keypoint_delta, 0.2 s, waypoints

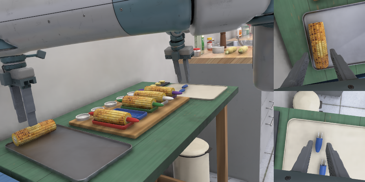R 204 273 1191, 15 97 21, 80 0 -60, 34. L -371 248 732, 0 100 0, 77 0 -64, 55. Base. Camera 321, -3 25 97, 99 10 0

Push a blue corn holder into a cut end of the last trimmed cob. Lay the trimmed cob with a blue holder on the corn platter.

R500504501500500499500500499 L500506500501500500501500500 B500500500
